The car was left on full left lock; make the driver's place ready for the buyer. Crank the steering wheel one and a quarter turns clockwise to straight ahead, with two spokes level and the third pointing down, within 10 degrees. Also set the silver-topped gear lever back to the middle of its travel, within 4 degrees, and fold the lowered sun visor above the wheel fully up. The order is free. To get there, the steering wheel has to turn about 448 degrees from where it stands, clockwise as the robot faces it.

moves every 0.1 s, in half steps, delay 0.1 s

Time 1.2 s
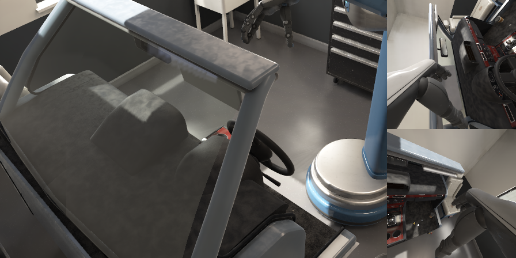C541 R480686759500600500400500506137t521485675i530648677m506649678r482650673l460647646e569677840 L532713600472569434592499460136t521516675i530351677m506351678r482350673l460353646e667694570

L462570471437516502500
L461566473438514501500
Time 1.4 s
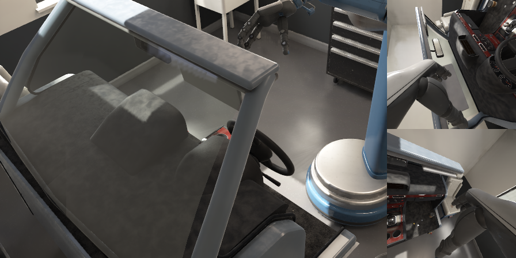C541 R480685759500600500400500506137t521485675i530648677m506649678r482650673l460647646e569677840 L528720597467552422589490456136t521516675i530351677m506351678r482350673l460353646e666693570

L462562475437512498500
R503498503 L465556481436510495500
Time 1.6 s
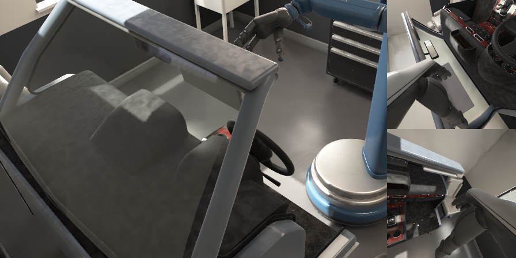C541 R480686758500600500400500506137t521485675i530648677m506649678r482650673l460647646e569677839 L523726594463535414587480455136t521516675i530351677m506351678r482350673l460353646e662697570

L465552485434508493500
L466548489434506493500
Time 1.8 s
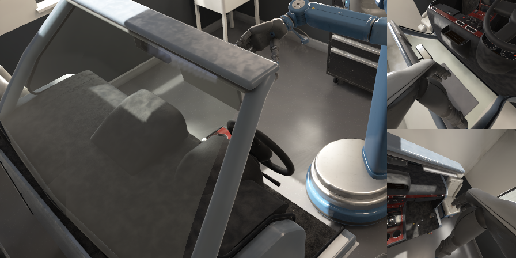C541 R479686758500600500400500506137t521485675i530648677m506649678r482650673l460647646e569677839 L518730591461515409585469458136t521516675i530351677m506351678r482350673l460353646e657704569

L467546492435504491500
L466544494434500488500
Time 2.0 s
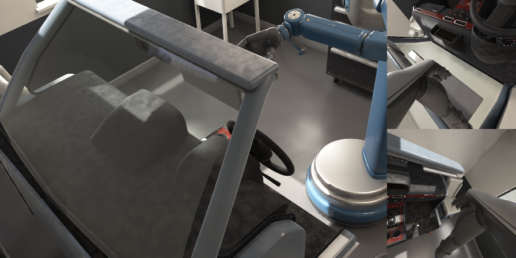C541 R480686758500600500400500506137t521485675i530648677m506649678r482650673l460647646e569677839 L514734590459496409583458464136t521516675i530351677m506351678r482350673l460353646e651718569

L463542497434498488500
L459542502435496487500
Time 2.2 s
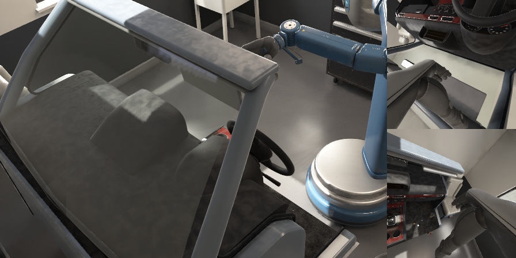C541 R480686759500600500400500506137t521485675i530648677m506649678r482650673l460647646e569677840 L511736589459481411582450472136t521516675i530351677m506351678r482350673l460353646e647731571

L457540506435494485500
L456538509437492485500
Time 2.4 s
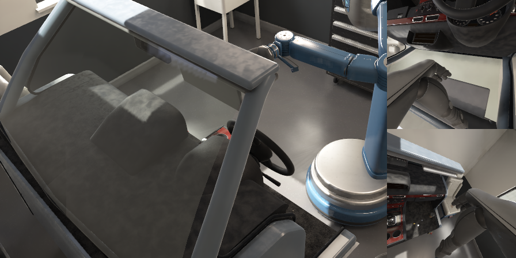C541 R480686758500600500400500506137t521485675i530648677m506649678r482650673l460647646e569677839 L505740590459459419579440490136t521516675i530351677m506351678r482350673l460353646e642743574

L453538511437490485500
L449536511438488483500
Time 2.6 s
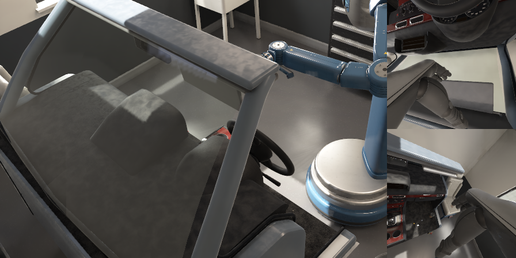C541 R480686758500600500400500506137t521485675i530648677m506649678r482650673l460647646e569677839 L500743591459444428577436506136t521516675i530351677m506351678r482350673l460353646e638751578

L445534512439486482500
L440530506445486482500
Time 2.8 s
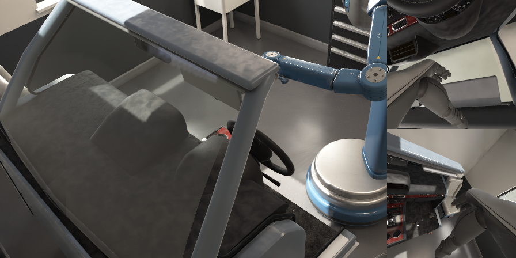C541 R480686759500600500400500506137t521485675i530648677m506649678r482650673l460647646e569677840 L494746593459431440572435524136t521516675i530351677m506351678r482350673l460353646e633759582

L438526501451486482500
L445514493464488487500
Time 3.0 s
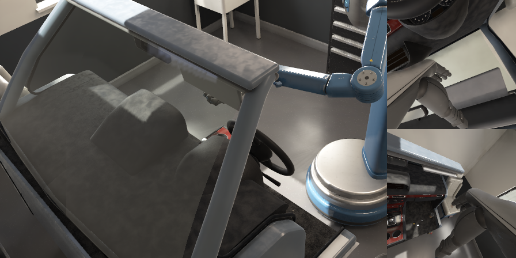C541 R480686759500600500400500506137t521485675i530648677m506649678r482650673l460647646e569677840 L487749594458423452567438541136t521516675i530351677m506351678r482350673l460353646e627764587

L457506488476492489500
L476498489489496494500
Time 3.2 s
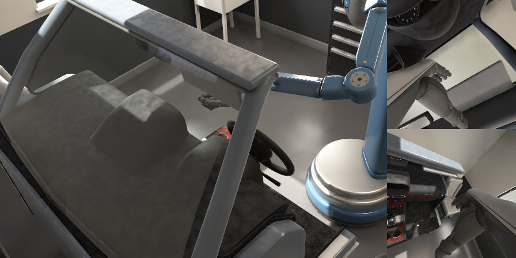C541 R479686758500600500400500506137t521485675i530648677m506649678r482650673l460647646e569677840 L481750594458419459563441551136t521516675i530351677m506351678r482350673l460353646e622767591

hold
hold
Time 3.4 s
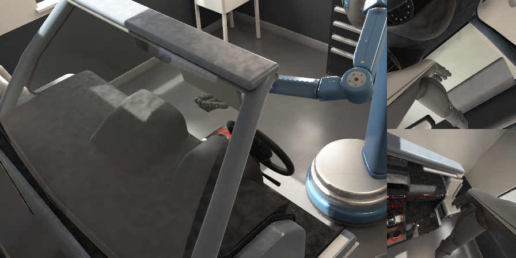C541 R479686758500600500400500506137t521485675i530648677m506649678r482650673l460647646e569677840 L479750593457418461562442554136t521516675i530351677m506351678r482350673l460353646e620768592

L507496498501500498500
L504498500
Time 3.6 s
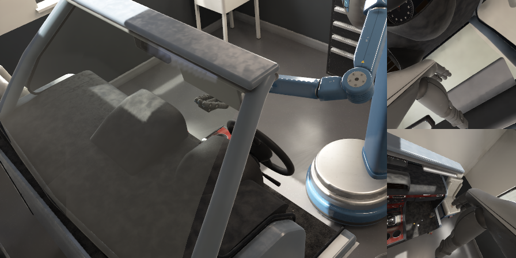C541 R480686758500600500400500506137t521485675i530648677m506649678r482650673l460647646e569677840 L479750593457419461561442553136t521516675i530351677m506351678r482350673l460353646e620768592

hold
L502498501
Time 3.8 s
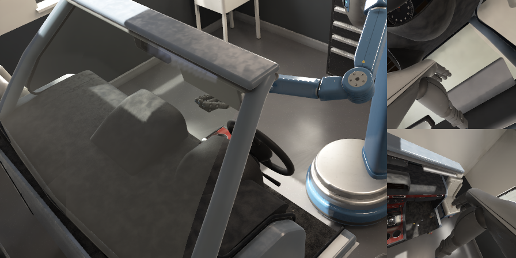C541 R480686759500600500400500506137t521485675i530648677m506649678r482650673l460647646e569677840 L479750593457419461561442553136t521516675i530351677m506351678r482350673l460353646e620768592

L504496501
hold
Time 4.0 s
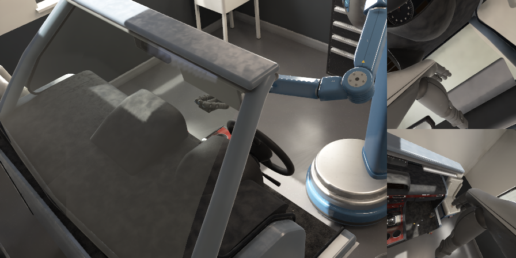C541 R480686758500600500400500506137t521485675i530648677m506649678r482650673l460647646e569677840 L479750593456419461561441553136t521516675i530351677m506351678r482350673l460353646e620768592

hold
L491480490
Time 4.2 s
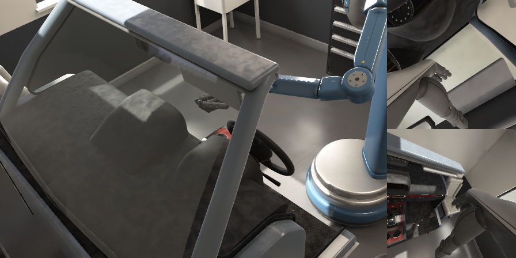C541 R479686758500600500400500506137t521485675i530648677m506649678r482650673l460647646e569677839 L479750593456419461561441553136t521516675i530351677m506351678r482350673l460353646e621768592

L476464478
L469444474
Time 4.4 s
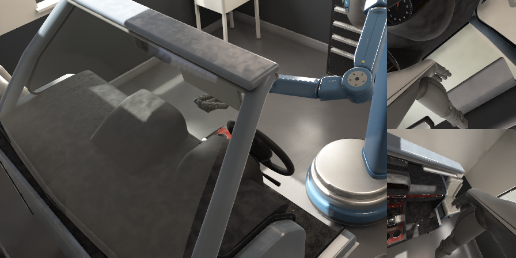C541 R480686758500600500400500506137t521485675i530648677m506649678r482650673l460647646e569677840 L477748591457419461561442553136t521516675i530351677m506351678r482350673l460353646e620767592

L477438483499500497500
L499432502
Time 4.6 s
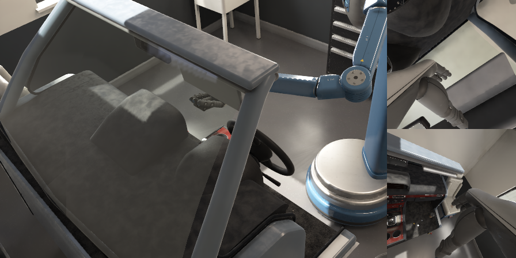C541 R480686758500600500400500506137t521485675i530648677m506649678r482650673l460647646e569677840 L475744589457419461561442554136t521516675i530351677m506351678r482350673l460353646e618766592

L523434519
L544444537
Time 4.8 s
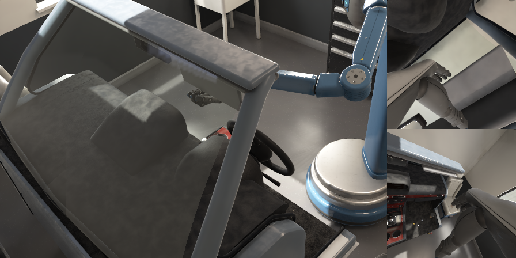C541 R479686758500600500400500506137t521485675i530648677m506649678r482650673l460647646e569677840 L474736589456419461560441554136t521516675i530351677m506351678r482350673l460353646e617764591

L555456546
L562458553i500506502
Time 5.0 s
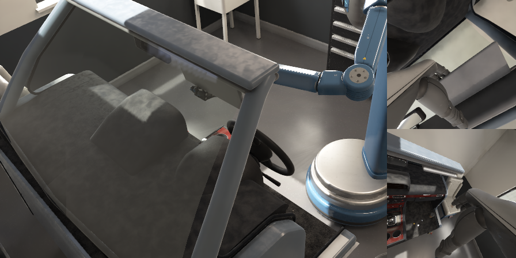C541 R479686758500600500400500506137t521485675i530648677m506649678r482650673l460647646e569677840 L478733592454420461560440553136t521516675i530346675m506351678r482350673l460353646e619761589

L562454553i500508503
L558448551498498506500i500509503
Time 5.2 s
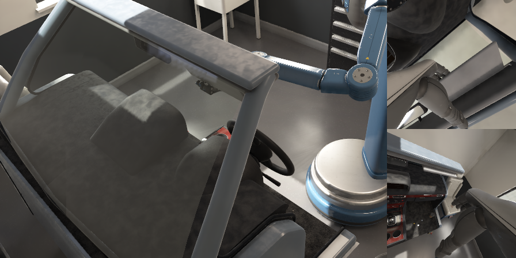C541 R480686758500600500400500506137t521485675i530648677m506649678r482650673l460647646e569677840 L484730598454421461560439553136t521515675i530346675m506351678r482350673l460353646e622760587

L553442547i500509503
L545436540i500509503
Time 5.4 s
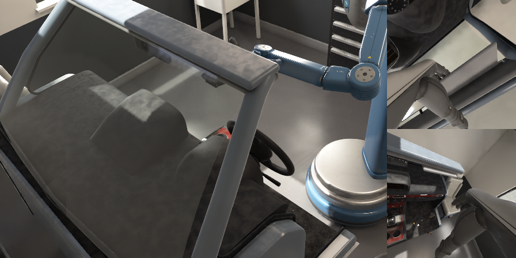C541 R480686759500600500400500506137t521485675i530648677m506649678r482650673l460647646e569677840 L490725603454420461560439553136t521516675i530349676m506351678r482350673l460353646e624759586

L539432534e490486498
L533430527i500507502
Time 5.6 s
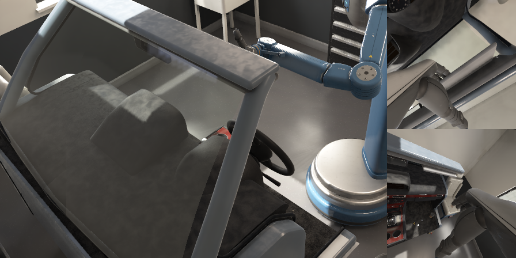C541 R480686759500600500400500506137t521485675i530648677m506649678r482650673l460647646e569677840 L494719606454420461560440553136t521516675i530350676m506349678r482350673l460353646e624758585

L526430522
L518440515m500503500
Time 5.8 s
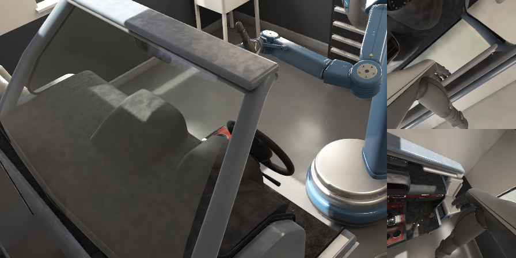C541 R479686758501600500400501506137t521485675i530648677m506649678r482650673l460647646e569677840 L497713608454420460560440553136t521516675i530351676m506349677r482350673l460353646e624755584

L511452510m500503501
L508468507i500508503m500504501
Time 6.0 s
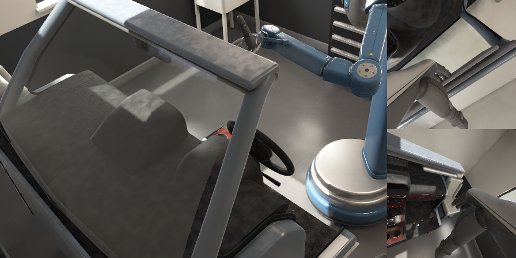C541 R479686758500600500400500506137t521485675i530648677m506649678r482650673l460647646e569677840 L497709609455420460560440553136t521516675i530351676m506349677r482350673l460353646e623754584

L505478504
Li500508502
